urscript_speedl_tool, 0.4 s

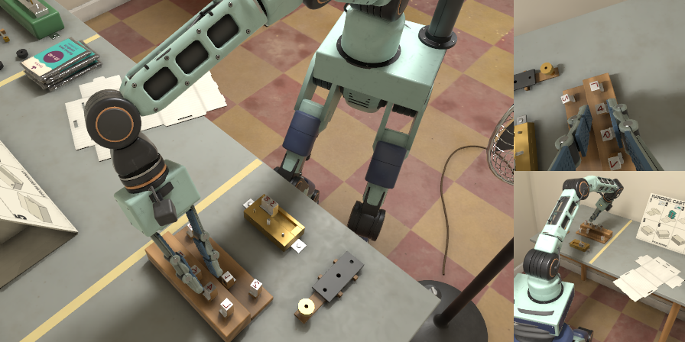R -88 649 298, 35 87 -36, -72 1 -69, 27. Base. Camera 1557, 0 79 61, 100 0 0

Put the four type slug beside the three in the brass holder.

speedl(in_tool([0.001, -0.001, 0.063, 0.01, 0.00, -0.02]), a=5)
rq_move(205)
set_base([0.000, 0.000, 0.000])
